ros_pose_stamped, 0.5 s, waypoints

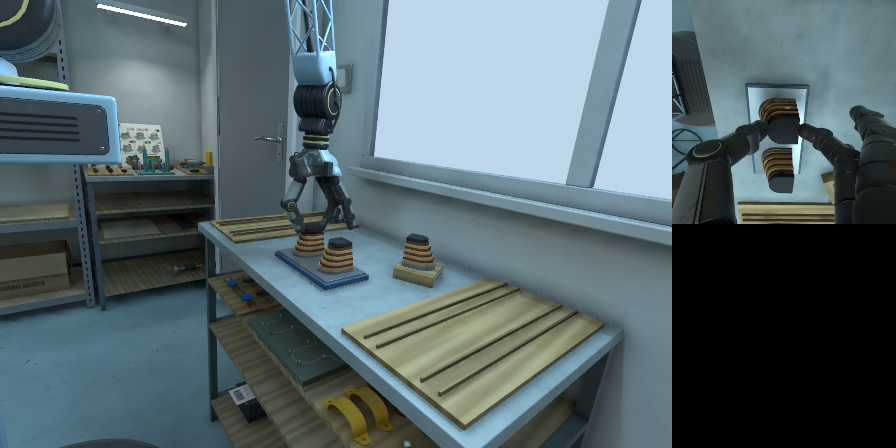R 569 59 92, 1 0 -100, 100 -1 1, 38, tips 0 -33 175, 30 94 176, 0 29 178, -30 95 177. Base. Camera 134 -631 307, 57 78 -25, 81 -58 7
pose: {position: {x: 0.5693, y: 0.0592, z: 0.0922}, orientation: {x: 0.710, y: 0.704, z: 0.003, w: 0.001}}
gripper: {position: 0.0383}
thumb: {thumb_x: 0.0000, thumb_y: -0.0327, thumb_z: 0.1753}
index: {index_x: 0.0303, index_y: 0.0943, index_z: 0.1762}
middle: {middle_x: 0.0000, middle_y: 0.0288, middle_z: 0.1775}
ring: {ring_x: -0.0303, ring_y: 0.0947, ring_z: 0.1766}
base: {forward: 0.0000, left: 0.0000, turn_left: 0.000}

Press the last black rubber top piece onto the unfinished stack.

pose: {position: {x: 0.5687, y: 0.0596, z: 0.0891}, orientation: {x: 0.710, y: 0.704, z: 0.003, w: 0.001}}
gripper: {position: 0.0233}
thumb: {thumb_x: 0.0000, thumb_y: -0.0251, thumb_z: 0.1736}
index: {index_x: 0.0303, index_y: 0.0942, index_z: 0.1762}
middle: {middle_x: 0.0000, middle_y: 0.0170, middle_z: 0.1745}
ring: {ring_x: -0.0303, ring_y: 0.0946, ring_z: 0.1767}
